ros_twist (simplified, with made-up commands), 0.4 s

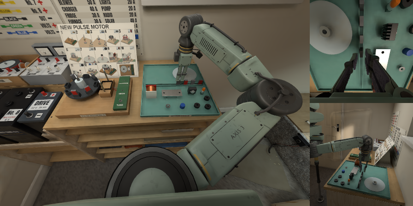R 726 -173 75, 0 0 -100, -100 3 0, 21. Base. Head -3 52. Camera 231 -4 467, 62 -4 -78, -6 -100 0

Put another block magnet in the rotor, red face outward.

twist: {linear: {x: -0.001, y: 0.000, z: -0.061}, angular: {x: 0.00, y: 0.00, z: 0.00}}
gripper: {position: 0.021}
cmd_vel: {linear: {x: 0.000, y: 0.000}, angular: {z: 0.000}}
head: {pan: 0.00, tilt: 0.00}
